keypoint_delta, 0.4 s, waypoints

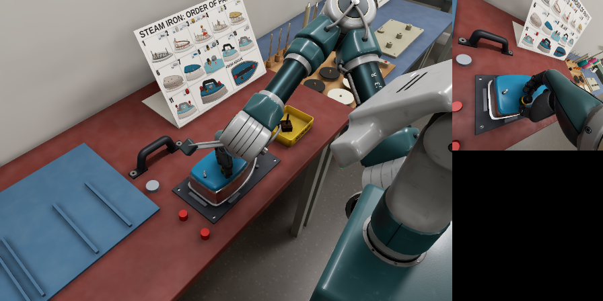R -1 613 530, 0 100 0, -19 0 98, 30, tips 15 25 124, 23 69 125, 6 69 125, -10 41 66, -21 39 59. Base. Camera 707, 0 72 69, 100 0 0

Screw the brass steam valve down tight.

R500500500498500511502500490t500503500i500493500m500493500r500500499l500500500
